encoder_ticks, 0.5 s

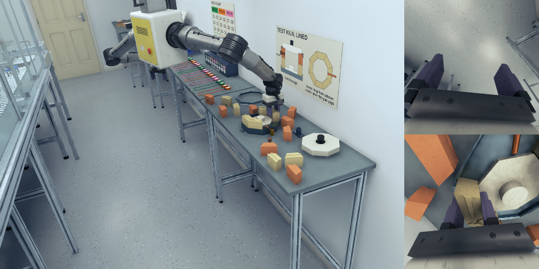R joints 30 92 -71 103 82 -50 -63, 302 -580 911, 0 0 -100, -97 23 0, 32. L joints -52 44 32 121 52 -81 31, 170 522 882, 0 0 -100, 50 -87 0, 94. Torso joints 447. Base. Camera -732 -1691 1636, 42 77 -48, 84 -53 -12
2393,3099,1238,3218,2980,1481,1333,32,1455,2544,2413,3421,2639,1124,2405,94,447,0,0,2048

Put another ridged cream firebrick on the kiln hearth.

2394,3103,1240,3222,2983,1478,1333,44,1455,2544,2412,3421,2639,1124,2405,94,447,0,0,2048
